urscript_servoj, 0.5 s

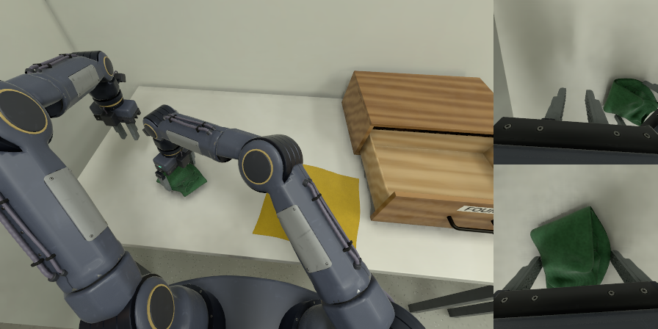R joints -43 80 19 41 -32 76 -5, 457 269 24, 2 3 -100, 91 -41 0, 110. L joints 17 31 -2 70 -19 73 -15, 519 426 122, 0 1 -100, -1 -100 -1, 30. Torso joints 430. Base. Camera 48 10 636, 61 6 -79, 10 -99 0
servoj([-0.7505, 1.3998, 0.3297, 0.7194, -0.5640, 1.3246, -0.0855]) # right
rq_move(0) # right
servoj([0.2923, 0.5405, -0.0425, 1.2186, -0.3307, 1.2766, -0.2606]) # left
rq_move(185) # left
set_torso([0.430])
set_base([0.000, 0.000, 0.0000])

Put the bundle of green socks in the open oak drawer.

servoj([-0.7502, 1.4168, 0.3234, 0.7228, -0.5666, 1.3059, -0.0811]) # right
rq_move(82) # right
servoj([0.2924, 0.5413, -0.0425, 1.2174, -0.3306, 1.2772, -0.2609]) # left
set_base([0.000, 0.000, -0.0003])
